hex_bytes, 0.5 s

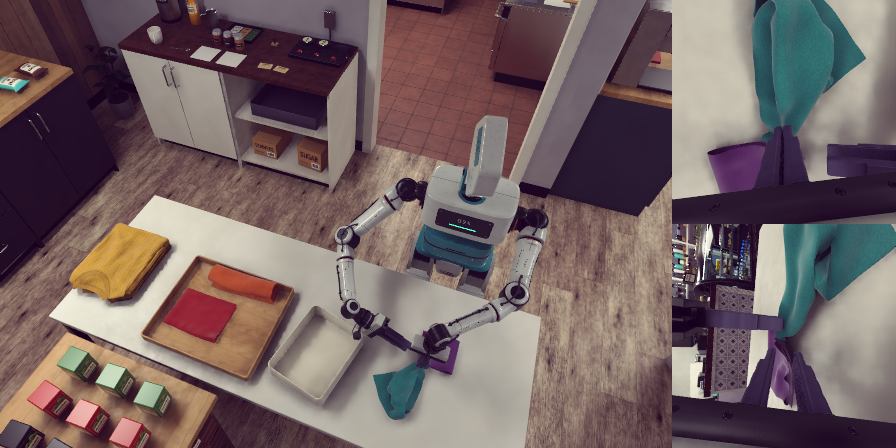R 259 1668 775, 83 40 -39, -36 92 17, 26. L 307 1675 709, -10 99 4, -92 -11 37, 2. Base. Camera 1721, 0 77 64, 100 1 0

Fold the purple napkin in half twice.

800800800800800800CC57F18027B1800800800FD7800800800
